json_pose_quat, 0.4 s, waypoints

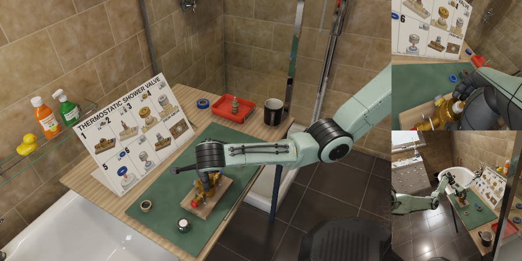R 640 292 919, 0 0 -100, 41 -91 0, 54, tips 19 20 149, 31 92 150, 8 94 149, -14 49 75. Camera 342 872 1691, 36 -67 -65, -91 -41 -9
{"arm": {"position": [0.640, 0.292, 0.919], "rotation": [0.001, 0.977, 0.211, 0.002], "gripper": 0.054, "thumb": [0.019, 0.020, 0.149], "index": [0.031, 0.092, 0.150], "middle": [0.008, 0.094, 0.149], "ring": [-0.014, 0.049, 0.075]}}

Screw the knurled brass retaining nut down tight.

{"arm": {"rotation": [0.000, 0.932, 0.362, 0.002], "gripper": 0.053, "thumb": [0.019, 0.019, 0.149], "index": [0.030, 0.093, 0.150], "middle": [0.008, 0.093, 0.149], "ring": [-0.014, 0.049, 0.079]}}
